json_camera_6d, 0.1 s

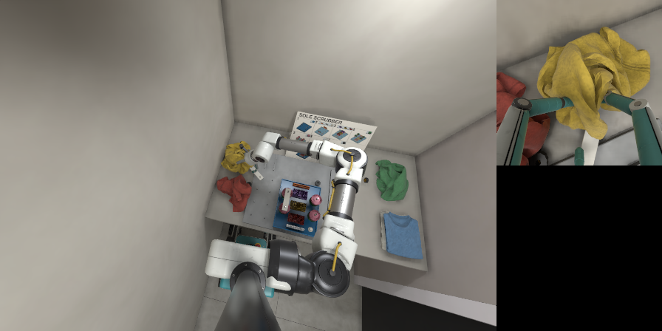R -36 -23 1166, -36 12 93, 87 -31 38, 59, tips 0 -5 198, 9 10 200, -77 45 200. Base. Camera 1916, 0 -40 -92
{"arm": {"position": [-0.036, -0.023, 1.166], "rotation": [-0.333, -0.943, -0.009, 0.872, -0.311, 0.377], "gripper": 0.059, "thumb": [0.000, -0.005, 0.198], "index": [0.009, 0.010, 0.200], "middle": [-0.077, 0.045, 0.200]}, "base": [0.000, 0.000, 0.000]}

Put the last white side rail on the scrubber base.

{"arm": {"position": [-0.041, -0.025, 1.168], "rotation": [-0.318, -0.942, 0.109, 0.912, -0.272, 0.307], "gripper": 0.044, "thumb": [0.000, 0.003, 0.196], "index": [0.000, 0.000, 0.196], "middle": [-0.077, 0.045, 0.199]}, "base": [0.000, 0.000, 0.000]}
